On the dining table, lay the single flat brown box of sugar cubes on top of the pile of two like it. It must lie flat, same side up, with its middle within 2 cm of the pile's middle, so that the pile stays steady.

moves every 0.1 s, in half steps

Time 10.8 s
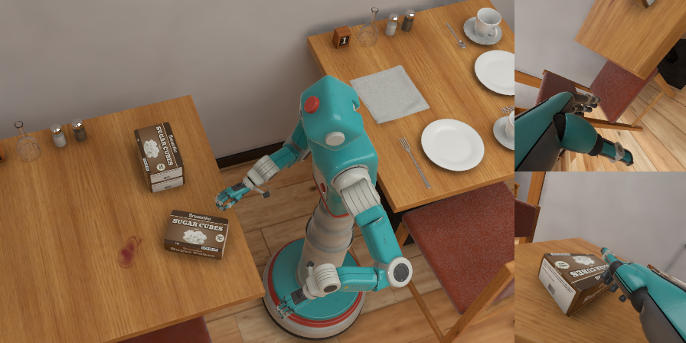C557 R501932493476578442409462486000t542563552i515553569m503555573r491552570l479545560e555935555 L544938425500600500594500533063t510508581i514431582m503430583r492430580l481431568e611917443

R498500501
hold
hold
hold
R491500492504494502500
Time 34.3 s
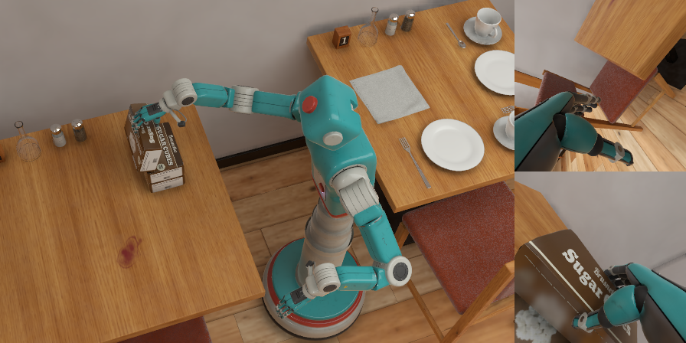C557 R441896539466593488412464470049t509499582i514558583m503558583r492558581l482559571e512895567 L544938425500600500594500533063t510508581i514431582m503430583r492430580l481431568e611917443

R538498511488500534500
R538502511488500534500
R538504511488500534500
R536508511488500534500t501537496i499479497l500497501
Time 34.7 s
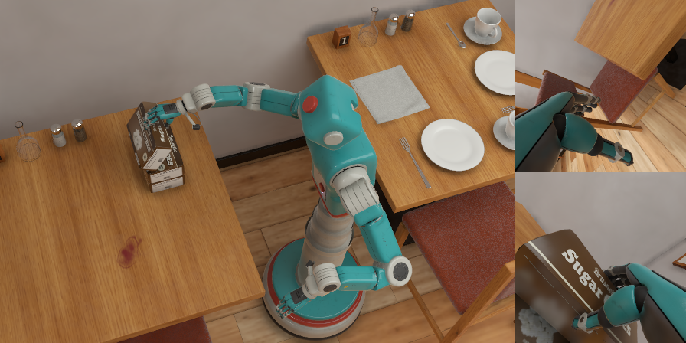C557 R447897541447583482422444473049t509498582i514557583m503558583r492558581l482559571e521904578 L544938425500600500594500533063t510508581i514431582m503430583r492430580l481431568e611917443

R534510509489500536500
R534512509489500536500
R532516509487500535500
R529518508487500535500
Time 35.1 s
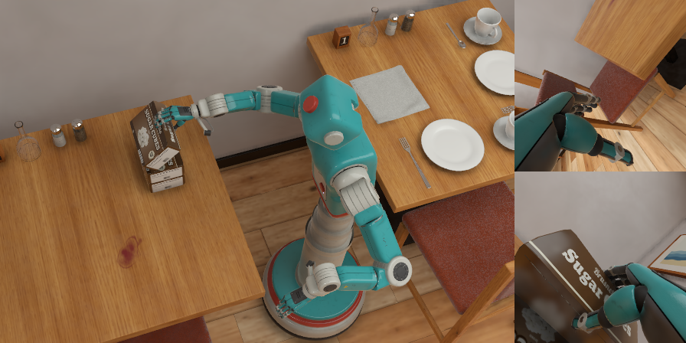C557 R454900543426562475442421480049t509498582i514557583m503558583r492558581l482559571e532913581 L544938425500600500594500533063t510508581i514431582m503430583r492430580l481431568e611917443

R529520508488500534500
R526522508488500534500
R524524509488500534500
R524528509489500531500
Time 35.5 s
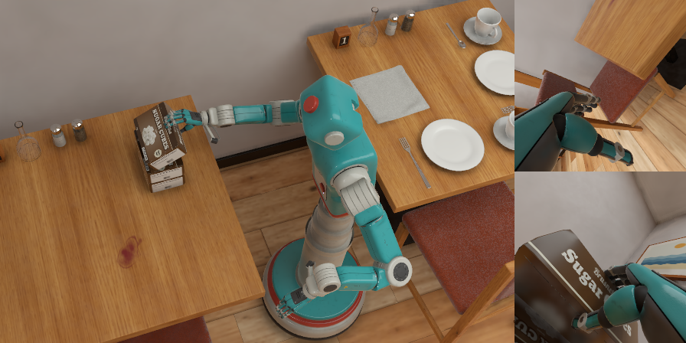C557 R459904544413539470463408487049t509498582i514557583m503558583r492558581l482559571e542924576 L544938425500600500594500533063t510508581i514431582m503430583r492430580l481431568e611917443

R523536507491500527500
R520540507493500520500t500519501i500489499m500494499r500496500l500498500
R515536503494500512500t500499500i500499500m500499500r500499500l500499500
R510530503496500505500t500497500i500501500m500501500r500501500l500503499
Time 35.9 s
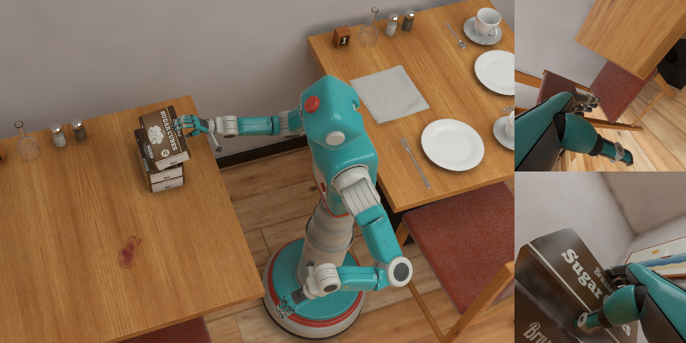C557 R463911546408521469480402493052t509498582i514559583m503560583r492560581l482559571e549930571 L544938425500600500594500533063t510508581i514431582m503430583r492430580l481431568e611917443

R507526502498498504500t500496499i500502500m500503500r500503500l500504499
R506514501i500506500m500511500r500511500l500509496
R506504501498500501500t500503501i500507499m500512499
Rt501500500i500507498m500508499
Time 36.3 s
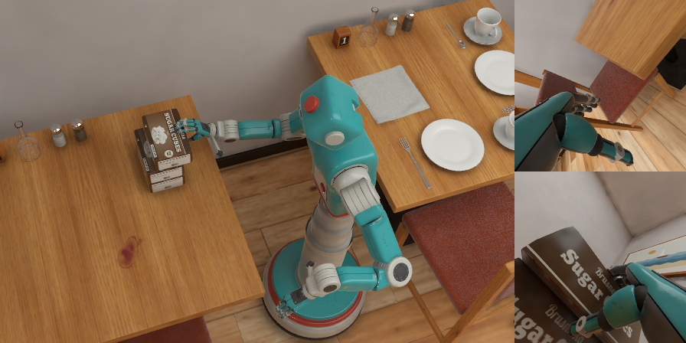C557 R464915546407519468482402494064t509493581i514565583m503569583r492569581l482567568e550931570 L544938425500600500594500533063t510508581i514431582m503430583r492430580l481431568e611917443

Ri500504499m500501499
hold
R508498504502500499500
R522498509502500496500
